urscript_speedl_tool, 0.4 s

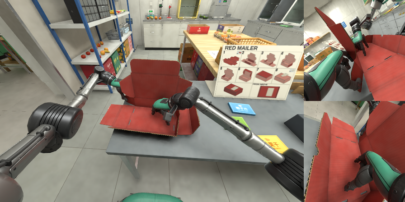R 32 428 315, -2 100 1, -76 -2 65, 61, tips 15 -8 124, 14 91 127, 7 45 63, -10 43 56, -22 42 51. L -120 392 424, 44 87 -22, -86 48 17, 41, tips 15 -8 118, 15 -86 118, 6 -44 74, -10 -40 66, -21 -39 60. Base. Head 4 32. Camera 443, -1 70 71, 100 1 0

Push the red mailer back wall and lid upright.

speedl(in_tool([0.000, 0.000, 0.000, 0.00, 0.00, 0.00]), a=5) # right
rq_move(133) # right
set_thumb([0.000, 0.000, 0.000]) # right
set_index([0.000, 0.000, 0.000]) # right
set_middle([0.000, 0.000, 0.000]) # right
set_ring([0.000, 0.000, 0.000]) # right
set_little([0.000, 0.000, 0.000]) # right
speedl(in_tool([-0.006, 0.001, 0.002, -0.03, -0.05, 0.17]), a=5) # left
rq_move(146) # left
set_thumb([0.000, 0.000, 0.000]) # left
set_index([0.000, 0.000, 0.000]) # left
set_middle([0.000, 0.000, 0.000]) # left
set_ring([0.000, 0.000, 0.000]) # left
set_little([0.000, 0.000, 0.000]) # left
set_base([0.000, 0.000, 0.000])
set_head([0.00, 0.00])
